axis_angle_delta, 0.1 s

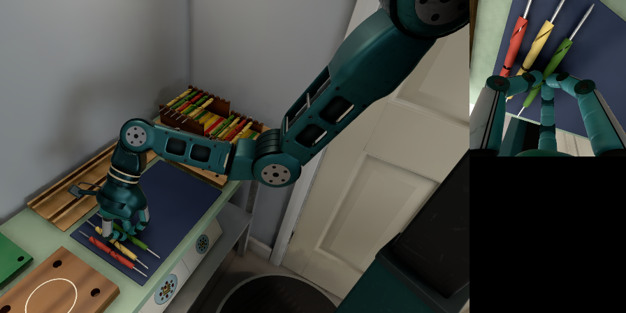R 332 342 23, 0 0 -100, 35 -94 0, 3, tips 0 -17 152, 6 3 151, -5 3 151. Base. Camera -108 453 653, 54 -50 -67, -60 -79 10

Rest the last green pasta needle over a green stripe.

position: 0.0 0.1 1.2; rotation: -0.95 -0.14 0.28 0.1; gripper: 2.0; thumb: 0.0 2.3 -1.3; index: -2.6 -1.5 -2.2; middle: 2.6 -1.5 -2.2
